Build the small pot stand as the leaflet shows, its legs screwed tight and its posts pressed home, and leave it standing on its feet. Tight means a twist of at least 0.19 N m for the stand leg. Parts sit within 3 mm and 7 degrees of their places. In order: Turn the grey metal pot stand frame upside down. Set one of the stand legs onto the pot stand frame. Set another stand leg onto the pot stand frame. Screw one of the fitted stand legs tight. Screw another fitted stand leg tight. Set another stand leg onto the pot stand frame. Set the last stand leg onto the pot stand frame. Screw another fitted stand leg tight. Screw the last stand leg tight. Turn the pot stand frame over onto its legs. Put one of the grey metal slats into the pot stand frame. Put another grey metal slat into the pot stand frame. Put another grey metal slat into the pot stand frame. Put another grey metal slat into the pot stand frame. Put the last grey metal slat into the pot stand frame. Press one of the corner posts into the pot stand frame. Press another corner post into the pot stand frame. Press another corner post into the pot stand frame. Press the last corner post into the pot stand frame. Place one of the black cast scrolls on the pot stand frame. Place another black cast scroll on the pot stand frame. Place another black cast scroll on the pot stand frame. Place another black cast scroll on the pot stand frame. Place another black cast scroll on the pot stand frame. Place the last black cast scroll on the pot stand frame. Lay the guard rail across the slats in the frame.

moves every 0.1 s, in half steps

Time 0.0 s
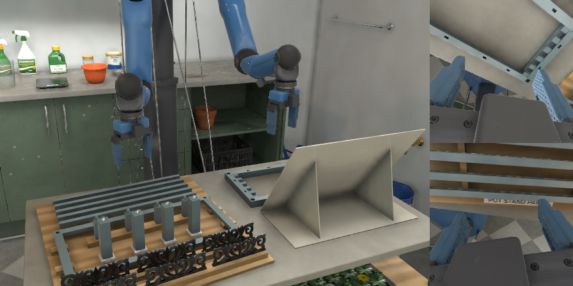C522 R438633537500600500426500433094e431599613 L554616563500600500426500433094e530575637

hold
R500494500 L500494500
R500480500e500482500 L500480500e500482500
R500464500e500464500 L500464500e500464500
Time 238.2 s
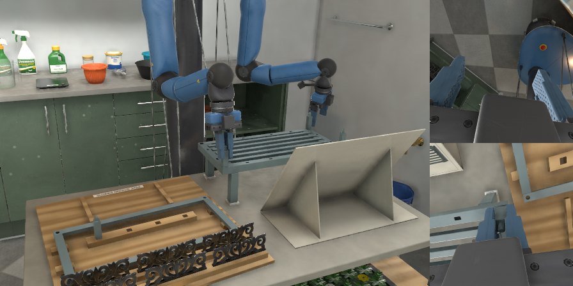C522 R508623524508597479408500461015e458589598 L606637656501597525441521422094e532590672

hold
R500500500
hold
hold
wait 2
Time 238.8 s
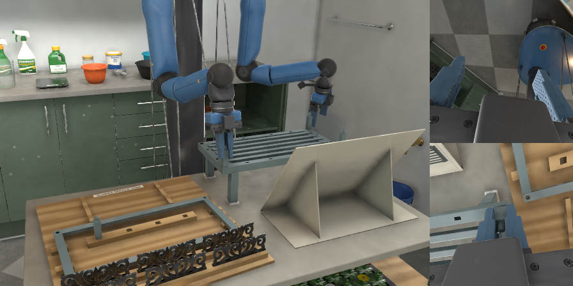C522 R508623524508597479408500461015e458589598 L606637656501597525441521422094e532590672

hold
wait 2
R500504503500500500521
R500508503
hold
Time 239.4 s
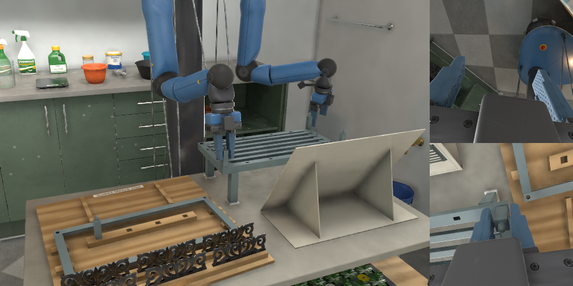C522 R508625524508598480408500461032e458589598 L606637656501597525441521422094e532590672

R500500500
R500494500
R498492501
R498484504
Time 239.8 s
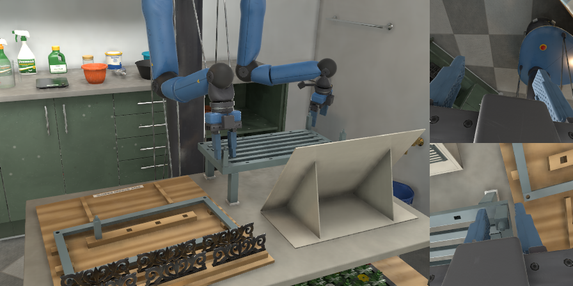C522 R508623524508598480408500461036e458589598 L606637656501597525441521422094e532590672

R497470505
R488450502500496500500
R475438498500492500500
R454438478499488498500
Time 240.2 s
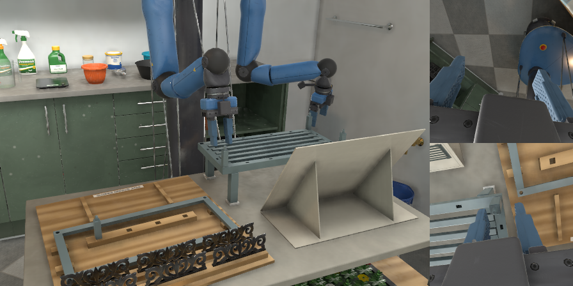C522 R504612524510597479410500457036e458589597 L606637656501597525441521422094e532590672

R436448460500486497500
R422470443500488500500
R413492429500492503500
R411506423
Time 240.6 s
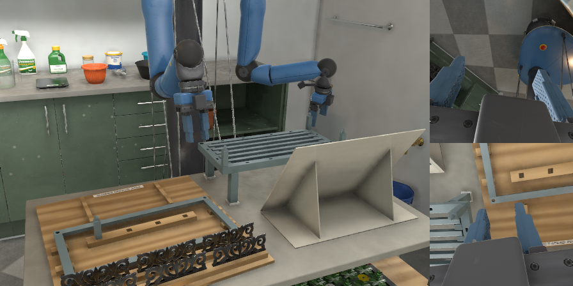C522 R486606510512597480413500450036e457587590 L606637656501597525441521422094e532590672

R411514423500500503500
R411524426500502503500
R412532430500504503500
R410538434498504504500
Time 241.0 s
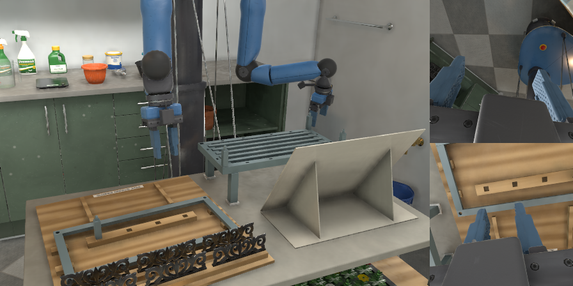C522 R466612494510598481413499452036e453585581 L606637656501597525441521422094e532590672

R408542436500504503500
R406546440501506502500
R405550444500504503500
R407556450500502503500
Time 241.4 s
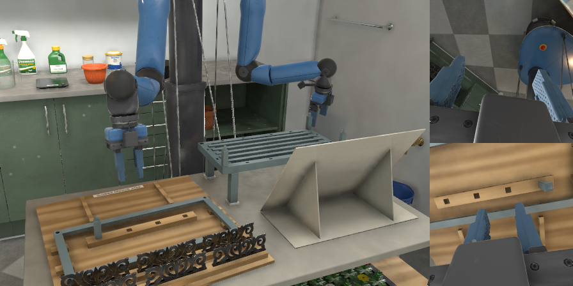C522 R448621483509598481411499454036e447581572 L606637656501597525441521422094e532590672

R412562456501502502500
R421564461
R434562467500500500500
R454550476500498500500
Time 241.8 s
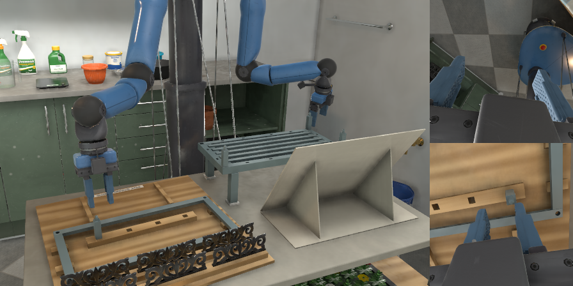C522 R429636473509598483411500454036e440576562 L606637656501597525441521422094e532590672

R472534484
R489518493
hold
R501500502
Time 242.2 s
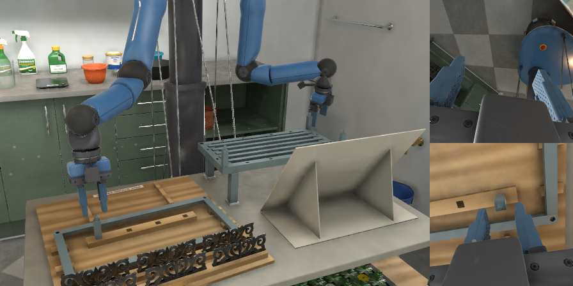C522 R426640472509598483412500453036e438574560 L606637656501597525441521422094e532590672

hold
hold
R502510496
R505524493
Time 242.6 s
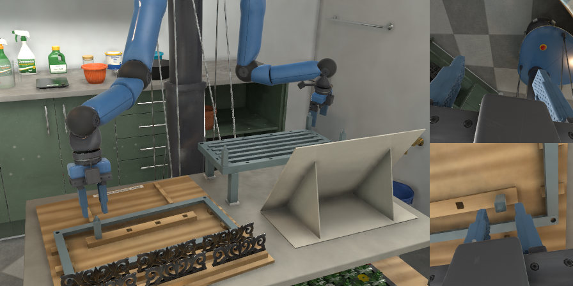C522 R427642471509598483412500453036e438573559 L606637656501597525441521422094e532590672

R506536492
R508544491500500500464
R506538492
R502522496
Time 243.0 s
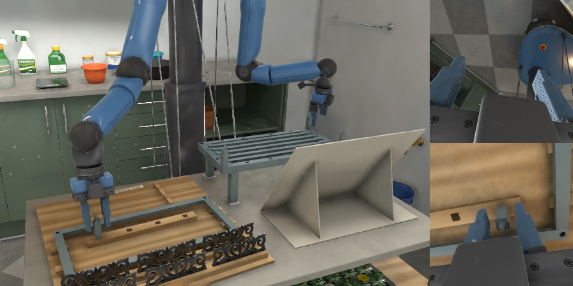C522 R428650470509598483412500453029e438570555 L606637656501597525441521422094e532590672

R500510500
hold
hold
hold
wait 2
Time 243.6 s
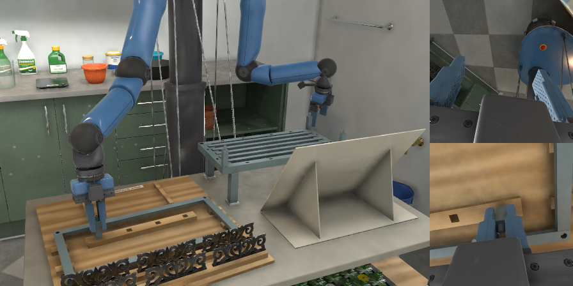C522 R428651470509598483412500453015e438570555 L606637656501597525441521422094e532590672

R502490499
R503480500
R510470510502500499500
R523464525504500499500
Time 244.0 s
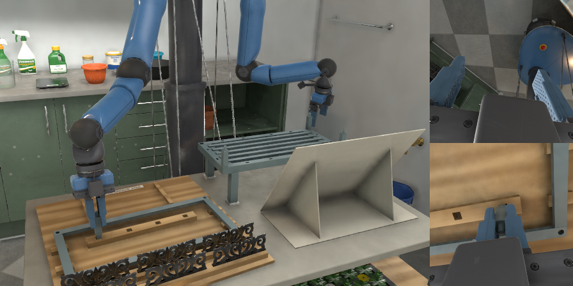C522 R429647470509598483411500453015e439572557 L606637656501597525441521422094e532590672

R543462553506502501500
R558464574504502502500
R566470590504502502500
R568472599504502502500
